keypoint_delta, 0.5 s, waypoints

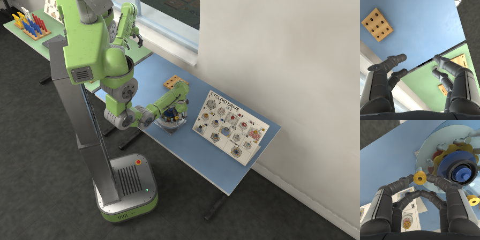R 47 1321 1085, 1 100 0, -45 0 89, 20, tips 18 -18 147, 18 19 146, -18 7 143, -18 -5 142. L -269 1112 1521, 1 100 0, -96 1 -28, 56, tips 19 36 146, 18 -36 146, -18 -36 146, -18 36 146. Base. Camera 1462, 3 78 63, 100 -4 0

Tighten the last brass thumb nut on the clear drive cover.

R497501480466500516535500482t500514495i500480492m500493497r500506497 L500500500495500499504500502t500500500i500500500m500500500r500500500 B500500500
